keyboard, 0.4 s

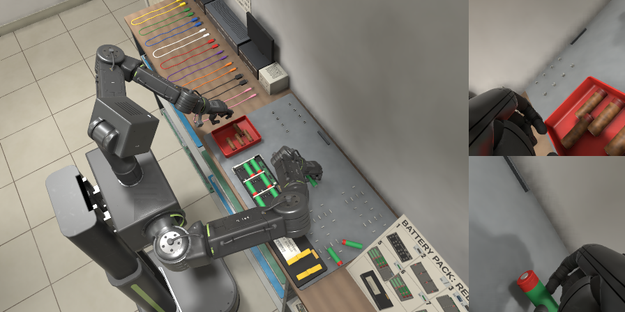R 182 1321 695, 14 96 -26, 87 0 49, 7, tips 15 25 91, 15 51 92, 5 37 53, -8 35 48, -18 34 43. L -135 1269 937, 10 99 4, -92 10 -39, 13, tips 14 -21 90, 14 -57 92, 5 -36 62, -9 -34 55, -18 -32 50. Base. Camera 1370, -6 85 52, 100 7 0

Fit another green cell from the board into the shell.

R> a1 r11 q1 x7 ring 0 2 -2 L> x1
